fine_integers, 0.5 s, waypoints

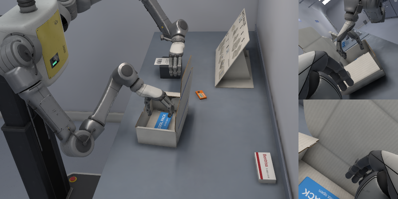R 540 -11 95, 14 -3 -99, 98 -11 15, 77, tips 11 4 134, 25 98 136, 7 98 135, -11 98 132. L 569 274 125, 0 -33 -94, -3 94 -33, 40, tips 14 -23 134, 25 -79 135, 6 -78 135, -11 -79 131. Base. Camera 771 -1215 988, -18 81 -56, 98 17 -8
54008,-1144,9508,22486,20164,1335,7722,1099,432,13419,2498,9766,13552,667,9782,13544,-1108,9810,13156,56881,27398,12461,490,-30890,5273,3986,1396,-2251,13408,2479,-7866,13532,632,-7848,13502,-1091,-7889,13142,0,0,0

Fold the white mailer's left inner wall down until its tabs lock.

54418,509,2188,23078,20906,225,7757,1142,398,13421,2494,9783,13551,665,9788,13539,-1111,9833,13156,57256,25777,9419,-1384,-30518,6403,3993,1376,-2231,13408,2488,-7853,13497,634,-7773,13500,-1094,-7881,13144,-1,-6,2
